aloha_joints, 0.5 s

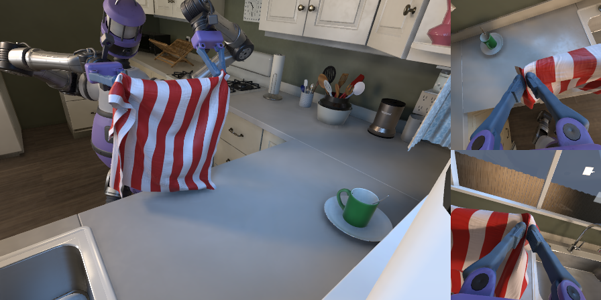R joints 118 -6 -91 75 33 -35 -96, 541 264 1305, 68 73 0, 73 -68 0, 3. L joints 20 132 18 106 107 -94 63, 356 475 1310, 45 45 -77, 71 -71 0, 2. Torso joints 189. Camera 1100 587 1471, -87 -9 -49, -14 99 7
[0.345, 2.311, 0.321, 1.853, 1.865, -1.637, 1.098, 0.02, 2.064, -0.113, -1.593, 1.310, 0.574, -0.608, -1.668, 0.03, 0.189]

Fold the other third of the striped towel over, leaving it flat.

[0.345, 2.310, 0.321, 1.853, 1.865, -1.637, 1.098, 0.00, 2.064, -0.113, -1.594, 1.310, 0.574, -0.608, -1.668, 0.06, 0.189]
